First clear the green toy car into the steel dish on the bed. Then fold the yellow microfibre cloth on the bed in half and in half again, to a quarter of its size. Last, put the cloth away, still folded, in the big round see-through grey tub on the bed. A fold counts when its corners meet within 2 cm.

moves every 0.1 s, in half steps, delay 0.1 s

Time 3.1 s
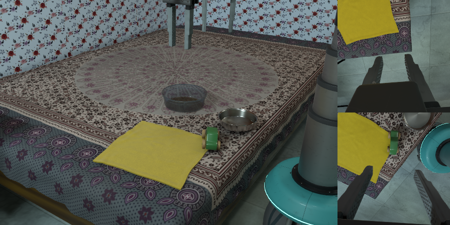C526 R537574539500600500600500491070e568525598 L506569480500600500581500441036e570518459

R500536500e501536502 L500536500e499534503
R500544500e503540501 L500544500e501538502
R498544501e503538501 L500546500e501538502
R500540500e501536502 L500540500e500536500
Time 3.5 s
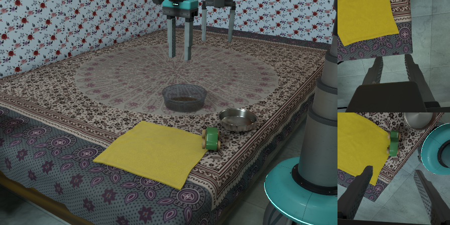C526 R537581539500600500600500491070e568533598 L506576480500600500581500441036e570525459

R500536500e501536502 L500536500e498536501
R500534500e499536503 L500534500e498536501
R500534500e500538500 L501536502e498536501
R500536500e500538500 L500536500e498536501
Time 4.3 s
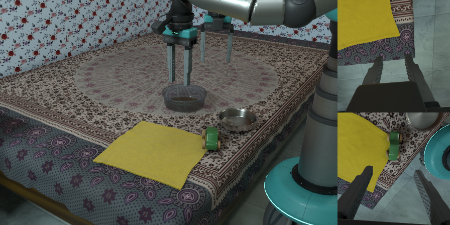C526 R537598539500600500600500491070e569549598 L506593481500600500581500441036e570542459

R500538500e498538501 L500536500e498538501
R500542500e501540502 L500540500e500540500
R500540500e501540502 L500542500e500540500
R500538500e500540500 L500540500e500538500
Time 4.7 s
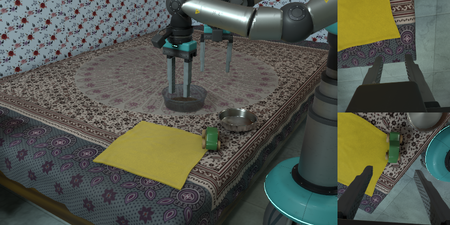C526 R537608539500600500600500491070e568558598 L506603481500600500581500441036e570550459

R500536500e500538500 L500538500e500538500
R500538500e500538500 L500536500e500538500
R500538500e500538500 L500536500e498538501
R500536500e500538500 L500536500e498538501
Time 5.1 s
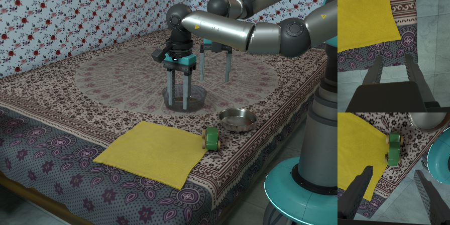C526 R537616539500600500600500491070e569566598 L506611481500600500581500441036e570559459

R500538500e500538500 L500540500e500538500
R500538500e500538500 L500538500e500538500
R500540500e500538500 L500538500e500538500
R500540500e500538500 L500540500e500538500
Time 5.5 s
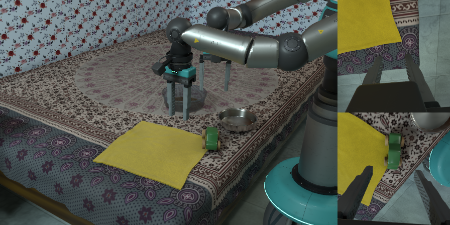C526 R537625539500600500600500491070e569575598 L506620481500600500581500441036e570567459

R500534500e500536500 L500536500e498536501
R500536500e500536500 L500536500e500536500
R500536500e500538500 L500536500e498536501
R500536500e500538500 L500536500e500536500
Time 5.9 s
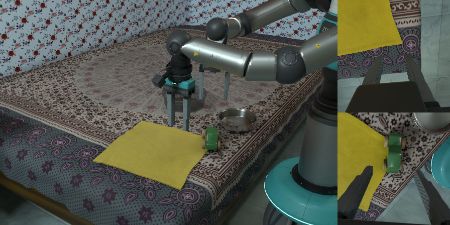C526 R537633539500600500600500491070e569583598 L506628481500600500581500441036e570575459

R500536500e500536500 L500534500e500536500
R500536500e499536503 L500534500e500536500
R500534500e498538501 L500536500e500538500
R500528500e498536501 L500530500e497536499
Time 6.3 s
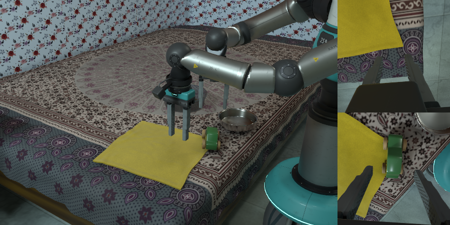C526 R537641539500600500600500491070e568591598 L506636481500600500581500441036e570583459

R500520500e498528501 L500520500e497526499
R500512500e498516501 L500512500e497514499
hold
hold
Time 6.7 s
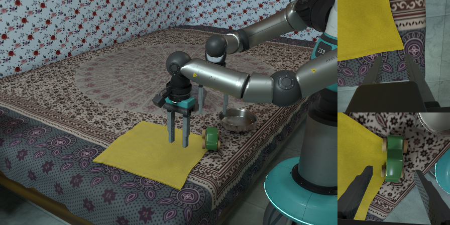C526 R537645539500600500600500491070e568597598 L506640481500600500581500441036e570589459

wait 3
R500502500
hold
hold
R500520496500498500500
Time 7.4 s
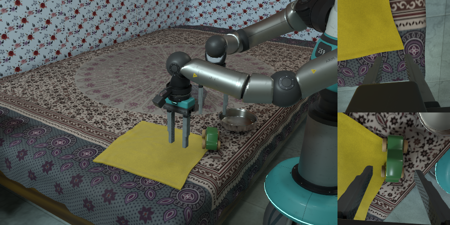C526 R537645539500600500600500491070e568597598 L506641481500600500581500441036e570589459

R500540489498496501500
R502554488498494501500
R502562488500494500500
R501566493500496500500
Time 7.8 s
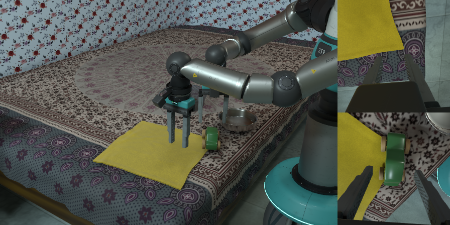C526 R537655537500600500600500495070e569599597 L506641481500600500581500441036e570589459

R499562498
R499554498
R499542498
R500524500
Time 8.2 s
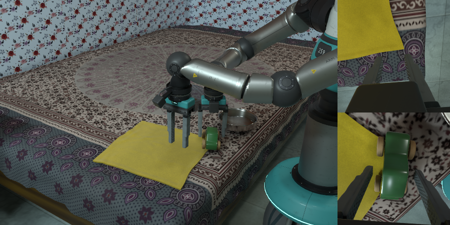C526 R537667537500600500600500496070e572604595 L506641481500600500581500441036e570589459

hold
hold
R500500500500500500460
R500500500500500500460
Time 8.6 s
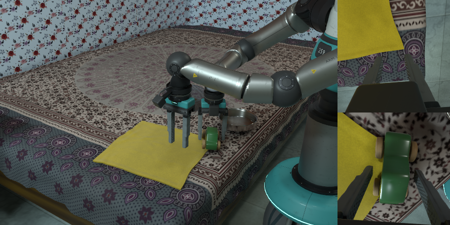C526 R537669537500600500600500496070e572605594 L506641481500600500581500441036e570589459

R500500500500500500460
R500500500500500500460
R500500500500500500460
R500500500500500500460
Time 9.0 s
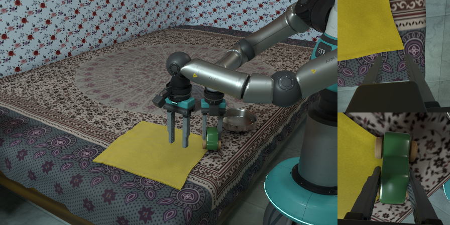C526 R537669537500600500600500496038e572605594 L506641481500600500581500441036e570589459

hold
hold
R501478502
R501454502
R501430502
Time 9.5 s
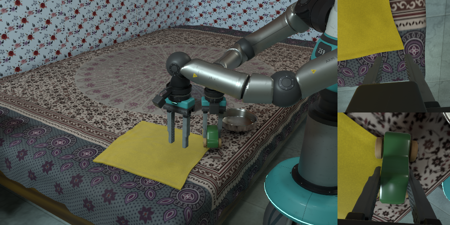C526 R537666537500600500600500496038e572604595 L506641481500600500581500441036e570589459

R502416506
R515424522502504499500
R531442539502512499500
R549470556500522500500
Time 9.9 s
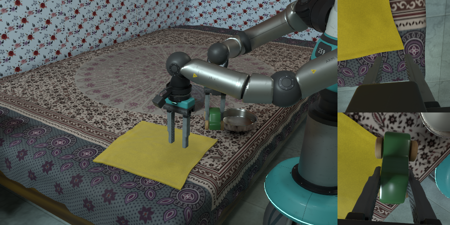C526 R540650540499600500600501493038e570599598 L506641481500600500581500441036e570589459

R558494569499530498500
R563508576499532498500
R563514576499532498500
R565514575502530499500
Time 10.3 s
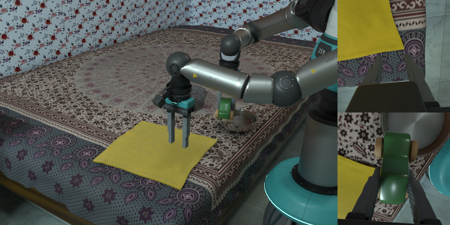C526 R552649555500600500596500472038e581593613 L506641481500600500581500441036e570589459

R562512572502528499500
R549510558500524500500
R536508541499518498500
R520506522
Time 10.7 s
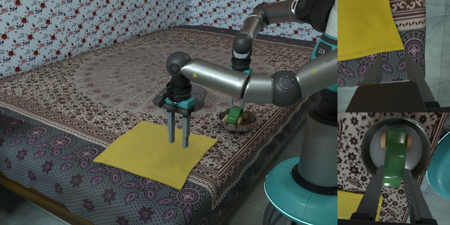C526 R564651569499600500588501453027e594578627 L506641481500600500581500441036e570589459

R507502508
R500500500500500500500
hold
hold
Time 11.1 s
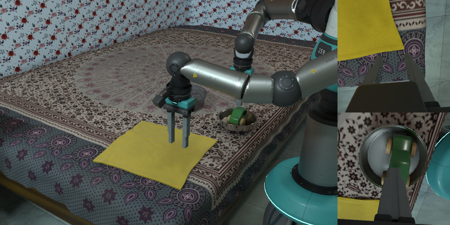C526 R566652571500600500587500451000e596573628 L506641481500600500581500441036e570589459

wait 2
R502500499496500502514
R504498500492502501525
R505496502490502502500
R504496500488502503530
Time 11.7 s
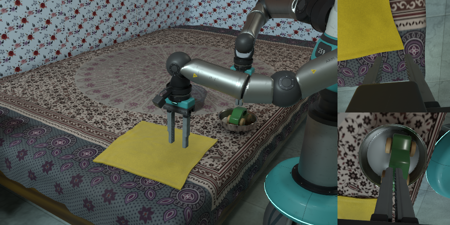C526 R566652571499600498587500451003e597571629 L506641481500600500581500441036e570589459

R504498500487502501500
R504498500489502500525
R504498500490502502500
R504498500490502502519
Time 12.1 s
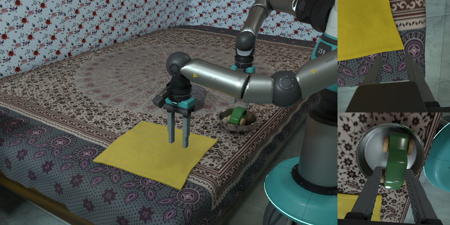C526 R567651571498599489586496450044e599563631 L506641481500600500581500441036e570589459

R504500500490502502500
R502502499490502502505
R501514497
R502528495496500502500
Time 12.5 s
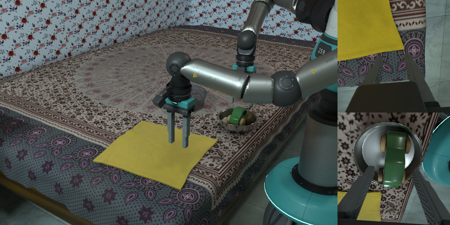C526 R568651571497598483586494449064e601557631 L506641481500600500581500441036e570589459

R501542491498500501500
R498548490
R498546490
R500538494
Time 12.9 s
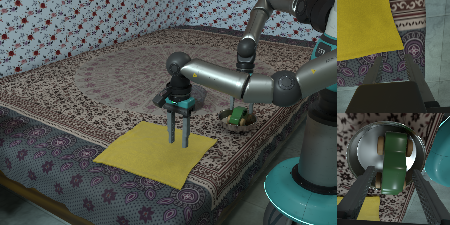C526 R568659570496598480586493449065e600565631 L506641481500600500581500441036e570589459

R498522496
hold
hold
R500498500500500500460
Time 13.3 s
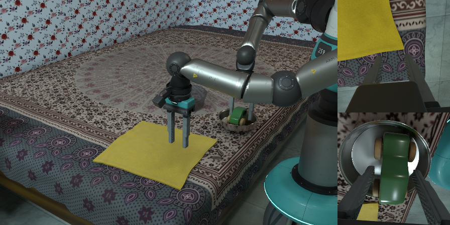C526 R568665569496598480586493449065e599570630 L506641481500600500581500441036e570589459

R500500500500500500460
R500500500500500500460
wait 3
R500500500500500500460
R500500500500500500460
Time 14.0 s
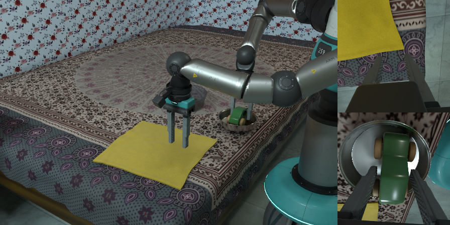C526 R568664569496598480586493449056e599570630 L506641481500600500581500441036e570589459

R500500500500500500460
R500500500500500500490
R500500500500500500490
R500500500500500500490
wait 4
R497494503510500498500
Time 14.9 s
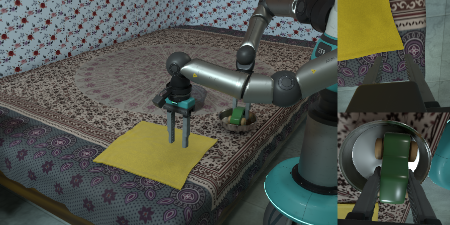C526 R568664569496598480586493449038e599570630 L506641481500600500581500441036e570589459

R495488509520500496500
R491490510522500495500
R493498509522500495500
R495510509516500496500
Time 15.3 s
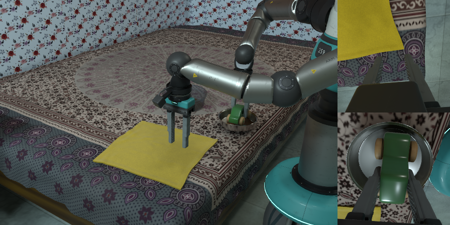C526 R566663570499600493586498448038e598575629 L506641481500600500581500441036e570589459

R496518506510500498500
hold
hold
hold
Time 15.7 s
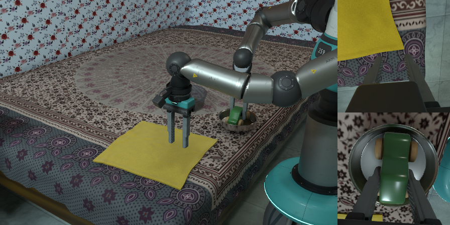C526 R566665571500600500585500448038e596581626 L506641481500600500581500441036e570589459

hold
R503502501
R501506502
R500508500
R500498500
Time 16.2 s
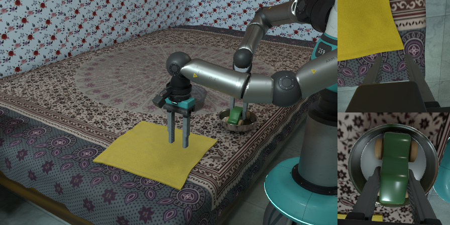C526 R566665571500600500586500448038e596581626 L506641481500600500581500441036e570589459

hold
hold
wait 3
R500502500500500500514 L500504500498500501500
R500500500500500500516 L500508500497500503500
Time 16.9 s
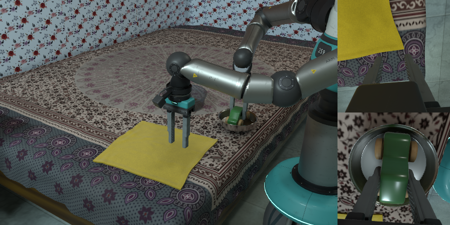C526 R566665571500600500586500448038e596581626 L506641481500600500581500441036e570589459

R503490501 L501512502495500504500
R500474500 L501514502493500505500
R498452501 L502518504493502505500
R497432497 L501522502492502506500
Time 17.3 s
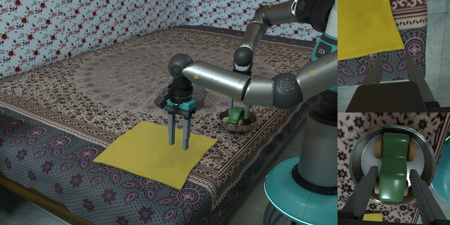C526 R566663571500600500586500448054e596580627 L506643481497600497581501441036e571591459

R486424486 L501524502490500506500
R467428472500498500492 L499526503490500506500
R447460450500496500500 L499526503490500508500
R430492434500494500492 L501526502490500508500
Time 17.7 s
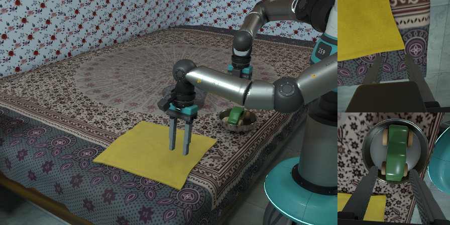C526 R562647568500600500586500449048e594576627 L506648481492599490581500441036e572594460

R423514428500494500500 L501524502492500506500
R423524428500494500497 L501518502492502506500
R430532434500494500500 L501516502493502505500
R441536444 L501514502495500504500
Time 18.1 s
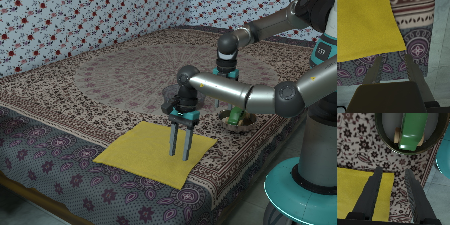C526 R547649553500600500588499452037e580594612 L506653482487598483580500440036e574597460

R455534458501498502500 L501512502495500504500
R471524471501498502500 L500508500
R485512485 L500504500498500501500
R494504496498500501503
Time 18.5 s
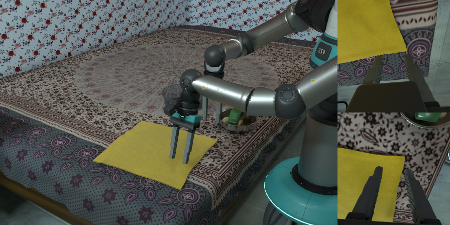C526 R537655543501600500589500455037e573601600 L506656482484597480580500440036e574599461

hold
R500502500501500502496
hold
R502500499
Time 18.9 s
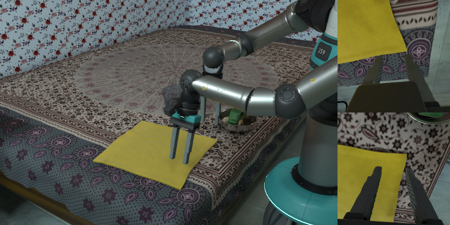C526 R536656543500600500589500455040e573601599 L506656482485597479580500440036e574599461

hold
hold
hold
R500522500 L498520494
R501544497499500498500 L495542487
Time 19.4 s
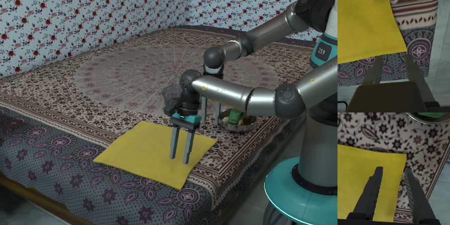C526 R536656543500600500589500455036e573601599 L506656482485597479580500440036e574599461

R502556495 L493556483
R500558496 L491558484
R503554497 L493552488
R500540500 L494540490
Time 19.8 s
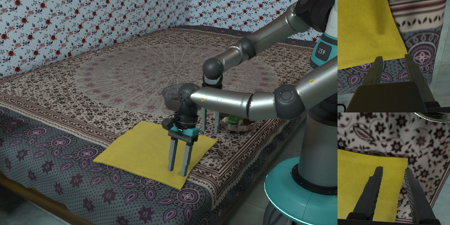C526 R536667542501600500589499455036e574605597 L505667479485597479580500440036e575600464

R501522502 L496522495
hold
hold
hold
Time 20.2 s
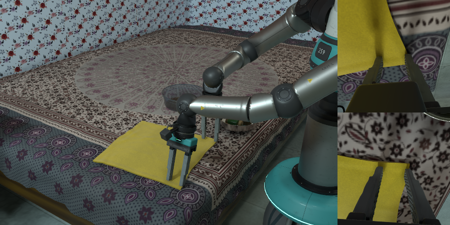C526 R537673542500600500589499455036e576606597 L504672478485597479580500440036e575600466

hold
R500502500 L500502500
R500506500 L499506498
R499508498 L497506499
R499506498 L497506499
R500506500
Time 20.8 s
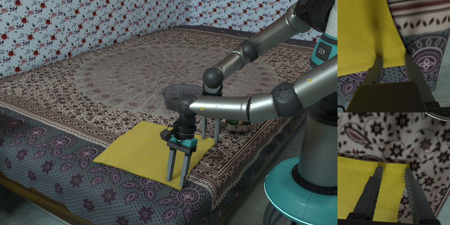C526 R536674542500600500589500455036e576607596 L504673478485597479580500440036e575600466

R500508500500500500490 L499506498500500500490
hold
hold
hold
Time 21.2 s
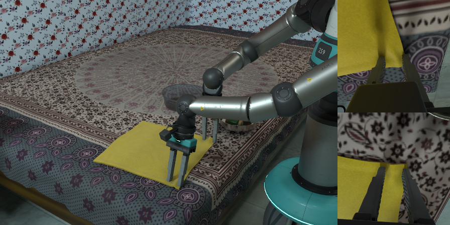C526 R536674542500600500589500454027e576607596 L503673478484597480580500440027e574600467

R504506498499500498490 L503506497500498500490
hold
L503508497499500498500
hold
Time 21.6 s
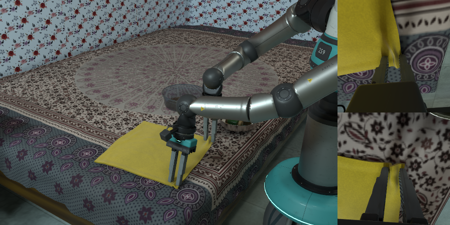C526 R536674542500600500589500454017e576607596 L503673478484597480580501440017e575600466

R503506501500500500491 L504506498499500498491
hold
L501508497
R503508501
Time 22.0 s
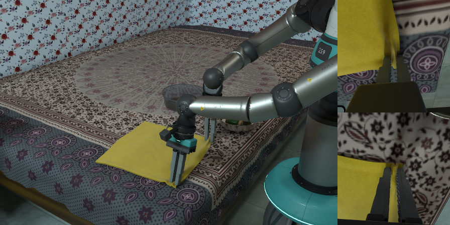C526 R536674542499600499589500454009e576607596 L503673478484597480580500440008e575600467

R503508501501500497495
R503506501501498497495
L503506497
hold
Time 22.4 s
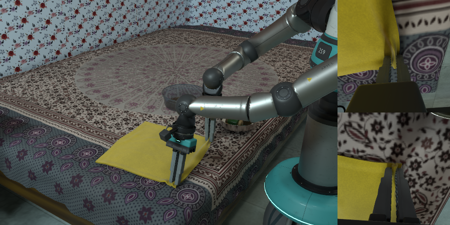C526 R536674542500600500589500455006e576607596 L503673478484597480580500440008e574600467

R503508501
L501508497
hold
R503506501
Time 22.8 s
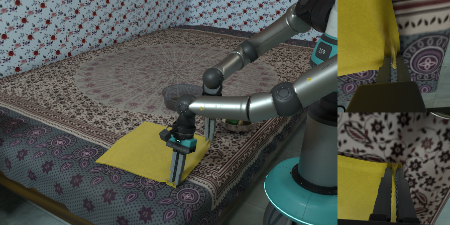C526 R536674542500600500589500455006e576607596 L503673478484597480580500440008e574600467

hold
hold
R503508501 L503506497
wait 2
L501508497
R503506501
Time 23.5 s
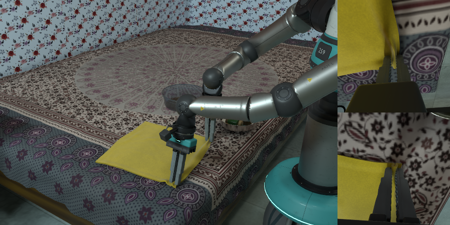C526 R536674542500600500589500455006e576607596 L503673478484597480580500440008e575600467

hold
hold
R503508501
L503506497
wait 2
